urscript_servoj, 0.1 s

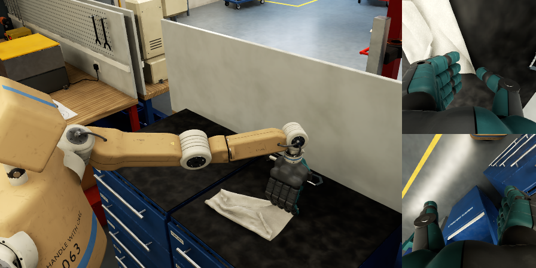R joints 56 16 63 19 -117 -80, 661 -242 102, 0 0 -100, 0 100 0, 156, tips 0 -96 181, 43 93 184, 14 93 184, -14 93 184, -43 93 184. L joints 65 31 26 -157 94 38, 691 428 50, -1 -1 -100, 65 76 -1, 38, tips 0 32 179, 43 -32 183, 14 -32 183, -14 -32 183, -43 -32 183. Torso joints 668. Camera 522 -673 1001, -10 85 -52, 99 7 -7
servoj([0.9832, 0.2835, 1.0966, 0.3256, -2.0450, -1.4017]) # right
rq_move(0) # right
set_thumb([0.000, -0.096, 0.181]) # right
set_index([0.043, 0.093, 0.184]) # right
set_middle([0.014, 0.093, 0.184]) # right
set_ring([-0.014, 0.093, 0.184]) # right
set_little([-0.043, 0.093, 0.184]) # right
servoj([1.1279, 0.5349, 0.4486, -2.7400, 1.6489, 0.6622]) # left
rq_move(193) # left
set_thumb([0.000, 0.032, 0.179]) # left
set_index([0.043, -0.032, 0.183]) # left
set_middle([0.014, -0.032, 0.183]) # left
set_ring([-0.014, -0.032, 0.183]) # left
set_little([-0.043, -0.032, 0.183]) # left
set_torso([0.668])

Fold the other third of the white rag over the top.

servoj([1.1462, 0.5371, 0.4005, -2.7468, 1.6169, 0.7533]) # left
rq_move(204) # left
set_thumb([0.000, 0.030, 0.180]) # left
set_index([0.043, -0.028, 0.183]) # left
set_middle([0.014, -0.028, 0.183]) # left
set_ring([-0.014, -0.028, 0.183]) # left
set_little([-0.043, -0.028, 0.183]) # left
